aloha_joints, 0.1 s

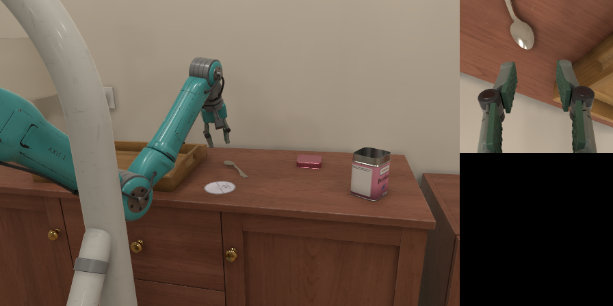R joints 22 38 95 8 -113 -46, 965 -229 96, 35 0 -94, -46 87 -17, 40. Camera -130 -574 437, 91 26 -32, 26 -96 -4
[0.377, 0.666, 1.657, 0.147, -1.980, -0.809, 0.41]

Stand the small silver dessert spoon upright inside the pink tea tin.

[0.465, 0.634, 1.676, 0.196, -1.975, -0.952, 0.41]
